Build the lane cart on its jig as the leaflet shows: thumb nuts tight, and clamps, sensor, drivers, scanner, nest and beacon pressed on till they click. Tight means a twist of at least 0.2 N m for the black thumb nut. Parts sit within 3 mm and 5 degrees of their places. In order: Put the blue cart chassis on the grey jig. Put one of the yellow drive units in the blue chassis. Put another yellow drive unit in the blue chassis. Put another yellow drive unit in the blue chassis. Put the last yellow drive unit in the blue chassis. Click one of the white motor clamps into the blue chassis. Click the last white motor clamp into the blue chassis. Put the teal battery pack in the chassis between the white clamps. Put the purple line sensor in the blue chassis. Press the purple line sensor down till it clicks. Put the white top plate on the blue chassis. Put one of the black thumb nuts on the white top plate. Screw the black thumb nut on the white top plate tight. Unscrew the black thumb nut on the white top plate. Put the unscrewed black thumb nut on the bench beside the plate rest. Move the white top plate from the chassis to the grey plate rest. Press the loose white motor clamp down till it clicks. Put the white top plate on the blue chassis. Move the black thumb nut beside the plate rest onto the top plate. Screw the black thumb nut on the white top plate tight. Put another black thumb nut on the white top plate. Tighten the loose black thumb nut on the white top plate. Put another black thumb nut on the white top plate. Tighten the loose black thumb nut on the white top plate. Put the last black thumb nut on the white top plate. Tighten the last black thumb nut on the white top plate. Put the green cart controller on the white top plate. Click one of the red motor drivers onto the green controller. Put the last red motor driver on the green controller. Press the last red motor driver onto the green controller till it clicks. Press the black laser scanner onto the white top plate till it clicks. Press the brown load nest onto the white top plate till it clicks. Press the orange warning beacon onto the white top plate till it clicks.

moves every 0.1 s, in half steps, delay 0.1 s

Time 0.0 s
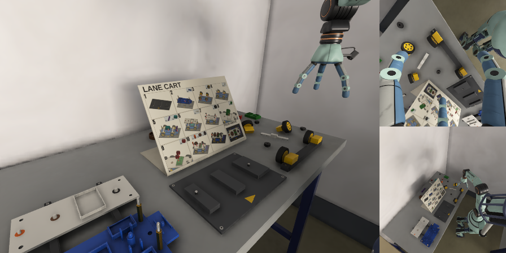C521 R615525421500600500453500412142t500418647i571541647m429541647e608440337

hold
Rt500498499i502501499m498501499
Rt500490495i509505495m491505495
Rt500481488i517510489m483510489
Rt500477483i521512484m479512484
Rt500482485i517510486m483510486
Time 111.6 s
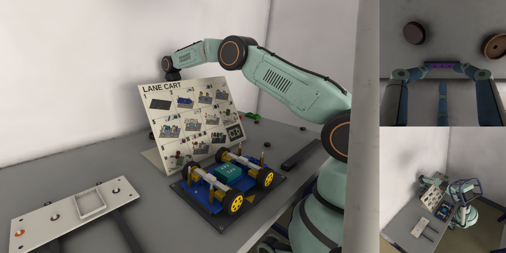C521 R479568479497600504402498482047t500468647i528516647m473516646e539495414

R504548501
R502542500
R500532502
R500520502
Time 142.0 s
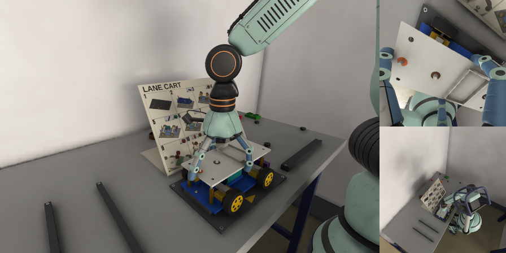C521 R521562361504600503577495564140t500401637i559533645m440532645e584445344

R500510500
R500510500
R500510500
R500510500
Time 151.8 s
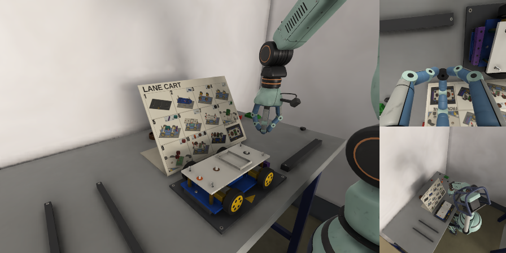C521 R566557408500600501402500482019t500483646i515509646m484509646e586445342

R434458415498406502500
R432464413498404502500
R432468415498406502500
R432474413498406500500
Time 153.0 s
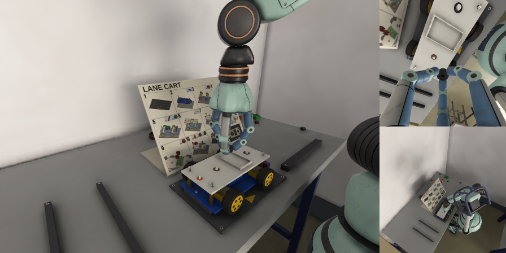C521 R521546351500600501568501427019t500483646i515509646m484509646e600444341

R458534445498432502500
R474534466498452502500
R489528485498472502500
R497518495498486502500
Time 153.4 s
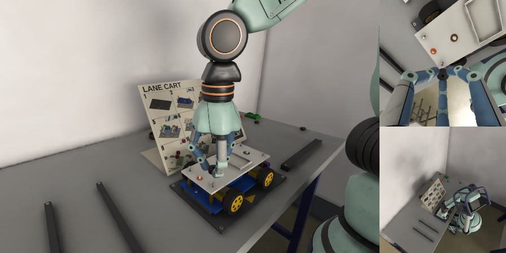C521 R513552340500600501594500465019t500483646i515509646m484509646e588445344

hold
hold
hold
hold
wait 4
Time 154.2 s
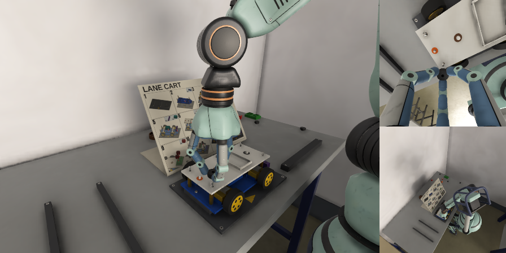C521 R513554340500600500595500468019t500483646i515509646m484509646e587445344

hold
R500504502500496500500
R499508504500488500500
R499510504500484500500
R499510506500482500500
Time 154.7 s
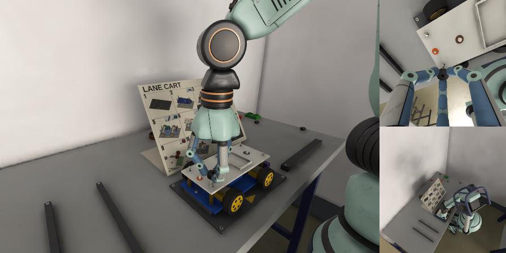C521 R513555341500600500597500474019t500483646i515509646m484509646e586445344

R501508506500482500500
R501508506500482500500
R500508502500488500500
hold
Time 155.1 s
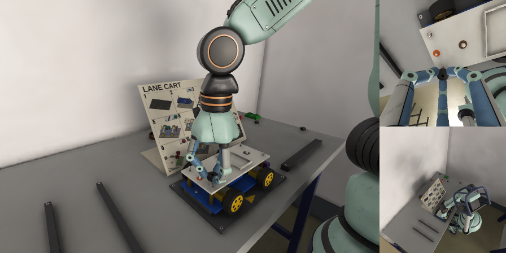C521 R513557342500600500599500487019t500483646i515509646m484509646e585445344

R500504500
R500508500
R500512500
R500512500
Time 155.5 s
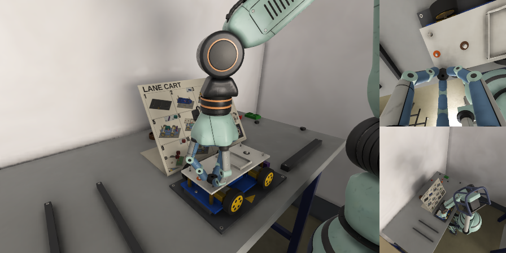C521 R513558342500600500599500487019t500483646i515509646m484509646e584445344

R500512500
R500510500
hold
R500500500i488492494
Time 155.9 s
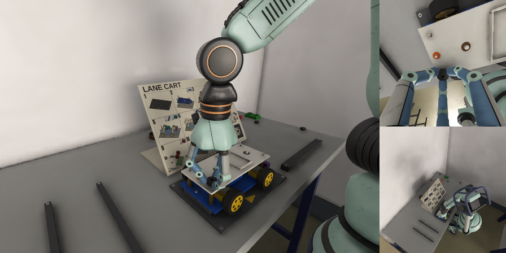C521 R513560342500600500599500487019t500483646i515508646m484509646e582446344

hold
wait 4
R500500500500546498500t500511495i487492493m513492493
R500500500500594498500t500512495i486491492m514491493
R498502502500610500500t500512494m514491492
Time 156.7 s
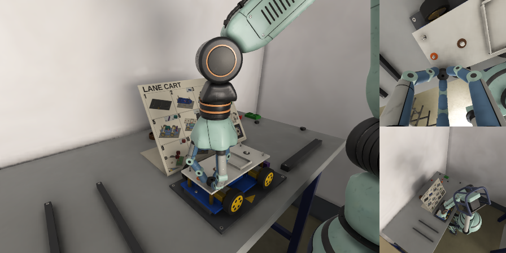C521 R513560342501600500593500464019t500483646i516508646m485510646e582446344

R498502502500612500500i485492491
R498500502500610500500
R498500502502610500500
R498502502502612500500
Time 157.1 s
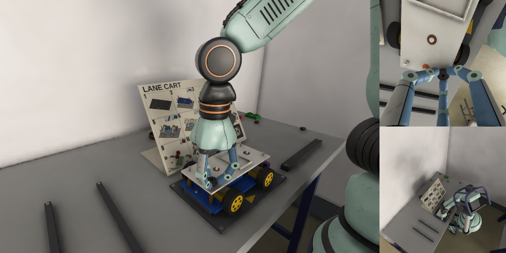C521 R513560342500600500526500403019t500484646i516508646m485511646e582446344

R498502502500612500500t500511495i483492491m513489492
R497500504500610500500
R497500504500612500500
R497500504500612500500
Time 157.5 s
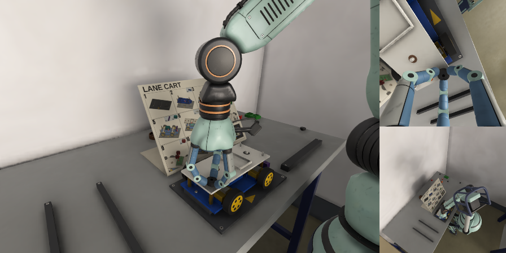C521 R513560342501600500444500417019t500484646i517508646m486510645e582446344

R497500504502612500500i483493492m511489493
R499502504502612500500
R499502504500610500500
R499500506500610500500
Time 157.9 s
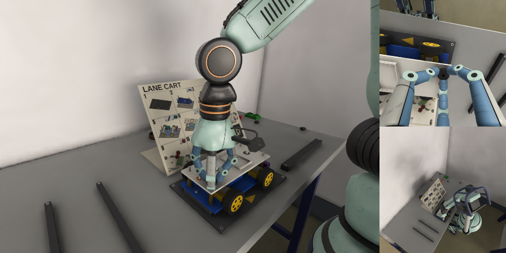C521 R513560342501600500403501476019t500484646i517508646m486510645e582446344

R499500506502612500500
R501502504502612500500i482494491
R501502504502610500500i481494491m509490494
R501502504502612500500
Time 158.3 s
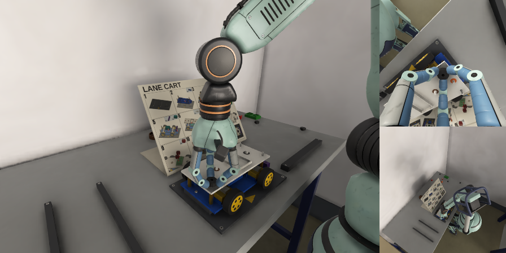C521 R513560342501600500418501558019t500483646i517507646m486509645e582446344

R501502504500610500500
R503502505500610500500
R504502503502612500500
R504502501502612500500i483495492m511492494
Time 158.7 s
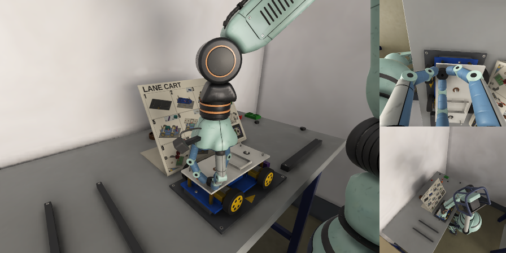C521 R513560342500600499488501599019t500482647i516507646m485507645e582446344

R504502501500610498500
R502502500500612498500
R502502500502612498500
R502502500502612500500t500514493i485494492m513492493
